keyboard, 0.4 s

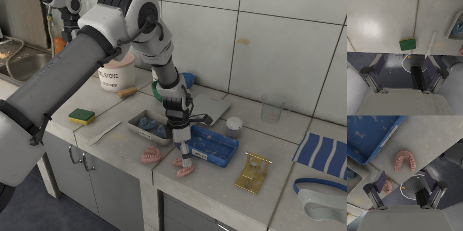R 27 607 676, 9 100 1, 27 -1 -96, 92. L -377 428 1040, 0 100 0, 84 0 -54, 96. Camera 676, 0 55 83, 100 0 0

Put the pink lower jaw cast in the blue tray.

R> a1 f1
